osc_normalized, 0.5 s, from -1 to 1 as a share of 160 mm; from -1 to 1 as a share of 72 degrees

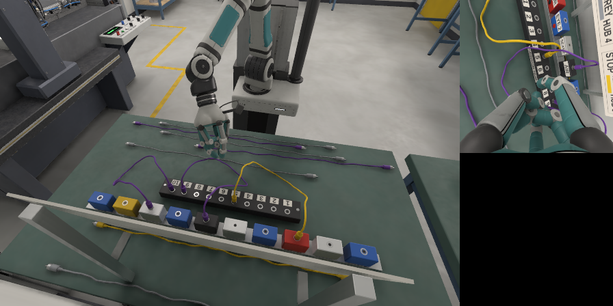R 623 -45 120, 55 35 -76, 51 -86 -3, 25, tips 0 23 110, 14 -4 147, -16 -18 82, -8 12 146, -23 -8 146. Base. Camera 1047 88 619, -65 -15 -75, -22 97 0

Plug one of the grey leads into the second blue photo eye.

[-0.127, 0.526, 0.023, 0.290, 0.259, -0.184, 0.67, 0.000, 0.000, 0.000, 0.000, 0.000, 0.000, 0.000, 0.000, 0.000, 0.000, 0.000, 0.000, 0.000, 0.000, 0.000, 0.000, 0.000, 0.000]
